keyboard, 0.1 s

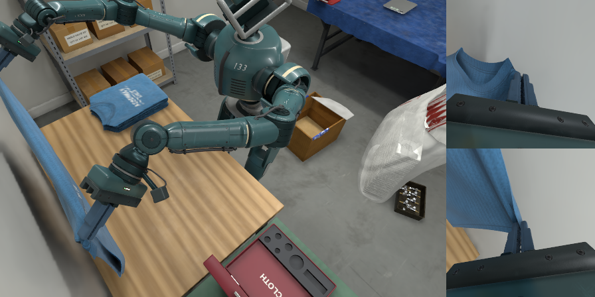R -659 506 678, -66 48 -58, -37 -88 -30, 4. L -251 510 193, -52 46 -72, -40 -88 -27, 3. Base. Camera 1871, 0 80 60, 100 0 0

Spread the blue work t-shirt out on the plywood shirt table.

R> d7 f12 w7 l1 x3 L> d9 f11 w6 i1 l1 x3
